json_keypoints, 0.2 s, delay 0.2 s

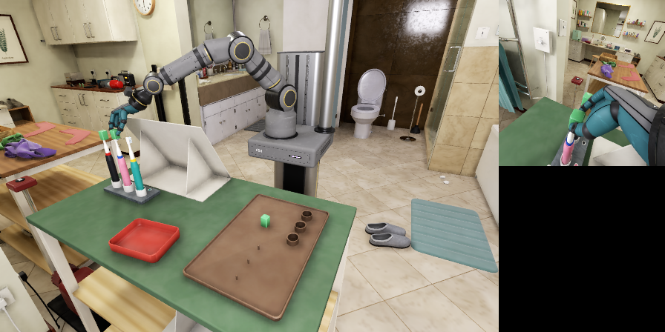R 535 -415 246, 56 1 -83, 2 -100 0, 9, tips 12 24 104, 13 54 105, 6 37 52. Base. Camera 1044 420 507, -78 -46 -43, -49 87 -4
{"arm": {"points": [467.7, -415.2, 345.5, 534.6, -400.0, 246.0, 535.0, -429.1, 246.1], "thumb": [12.0, 23.9, 104.3], "index": [12.7, 53.5, 105.0], "middle": [5.6, 37.5, 52.4]}, "base": [0.0, 0.0, 0.000]}

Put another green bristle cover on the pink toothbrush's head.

{"arm": {"points": [467.5, -415.3, 331.6, 534.4, -404.7, 232.0, 534.7, -424.7, 232.1], "thumb": [12.8, 34.7, 101.4], "index": [14.0, 44.2, 102.4], "middle": [5.6, 37.5, 52.3]}, "base": [0.0, 0.1, 0.000]}
